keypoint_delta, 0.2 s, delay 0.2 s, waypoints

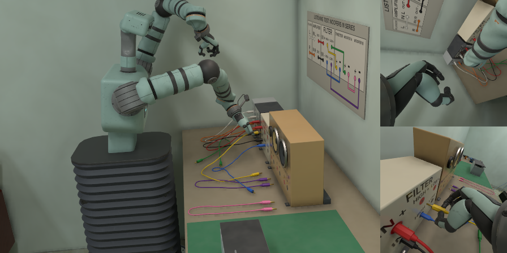R 213 660 1713, 50 87 2, 3 0 -100, 2, tips 15 28 90, 16 48 92, 5 38 53. L 43 329 1822, -33 87 36, -92 -21 -34, 11, tips 14 -22 90, 15 -56 92, 6 -36 62. Base. Camera 1562, -3 33 94, 100 9 0

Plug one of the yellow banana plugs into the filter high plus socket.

R500500500501500495500500504t501505498i501494497m500499501 L500500500496499498505501501t500501500m500500500 B500501500
